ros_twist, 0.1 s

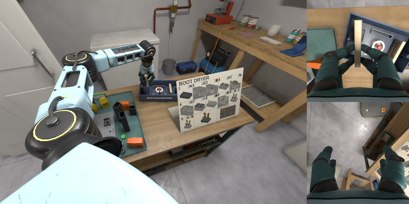R 378 -261 314, 0 0 -100, 0 100 0, 112, tips 19 -66 131, 19 66 131, -19 66 131, -19 -66 131. L 529 491 151, 12 18 -98, 84 -54 0, 8, tips 18 12 130, 19 -12 130, -19 -12 130, -19 12 130. Base. Head 42 48. Camera 109 52 604, 50 45 -74, 67 -74 0

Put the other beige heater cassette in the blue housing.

right_twist: {linear: {x: 0.013, y: 0.006, z: -0.003}, angular: {x: 0.00, y: 0.00, z: 0.00}}
right_gripper: {position: 0.112}
right_thumb: {thumb_x: 0.000, thumb_y: 0.000, thumb_z: 0.000}
right_index: {index_x: 0.000, index_y: 0.000, index_z: 0.000}
right_middle: {middle_x: 0.000, middle_y: 0.000, middle_z: 0.000}
right_ring: {ring_x: 0.000, ring_y: 0.000, ring_z: 0.000}
left_twist: {linear: {x: 0.011, y: 0.005, z: -0.009}, angular: {x: 0.00, y: 0.00, z: 0.00}}
left_gripper: {position: 0.000}
left_thumb: {thumb_x: 0.000, thumb_y: 0.000, thumb_z: 0.000}
left_index: {index_x: 0.000, index_y: 0.000, index_z: 0.000}
left_middle: {middle_x: 0.000, middle_y: 0.000, middle_z: 0.000}
left_ring: {ring_x: 0.000, ring_y: 0.000, ring_z: 0.000}
cmd_vel: {linear: {x: 0.000, y: 0.000}, angular: {z: 0.00}}
head: {pan: 0.00, tilt: 0.00}
